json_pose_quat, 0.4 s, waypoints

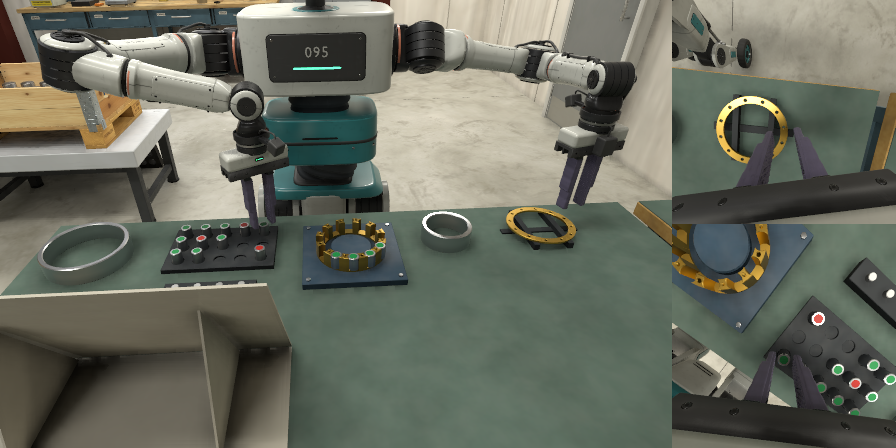R 287 -128 907, 0 0 -100, 53 -85 0, 29. L 277 546 928, 0 0 -100, -28 96 0, 34. Base. Camera 1078 24 1405, -84 1 -55, 2 100 -2
{"right": {"position": [0.287, -0.128, 0.907], "rotation": [0.000, -0.961, -0.275, 0.000], "gripper": 0.029}, "left": {"position": [0.277, 0.546, 0.928], "rotation": [0.000, -0.142, 0.990, -0.002], "gripper": 0.034}, "base": [0.000, 0.000, 0.000]}

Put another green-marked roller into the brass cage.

{"right": {"position": [0.288, -0.128, 0.892]}}
